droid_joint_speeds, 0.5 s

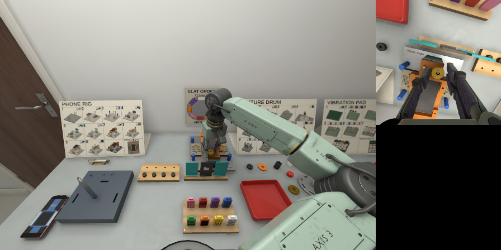R joints 72 101 -76 113 -74 99 -149, 646 -102 123, 0 0 -100, -23 97 0, 37. Torso joints 612. Base. Head 0 36. Camera 243 0 557, 81 0 -59, 0 -100 0

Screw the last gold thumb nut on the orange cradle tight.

[-0.01, -0.04, 0.03, 0.00, -0.02, 0.04, -0.36, 0.86, 0.000, 0.000, 0.000, 0.000, 0.00, 0.00]
